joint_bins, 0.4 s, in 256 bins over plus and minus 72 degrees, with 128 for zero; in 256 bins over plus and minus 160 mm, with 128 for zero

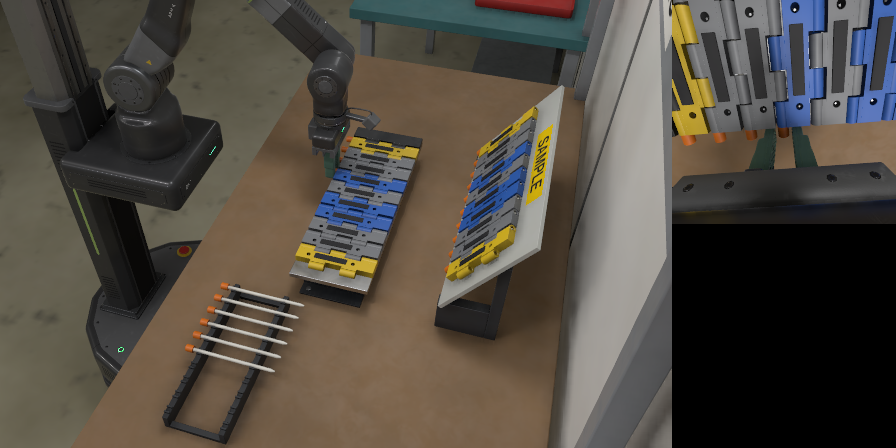R joints -4 36 97 0 47 4, 508 -32 74, 1 0 -100, 0 -100 0, 19. Torso joints 480. Base. Camera 862 -1085 1009, -22 67 -70, 95 30 -1

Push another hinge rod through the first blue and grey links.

132 117 137 128 130 124 43 128 128 128 128
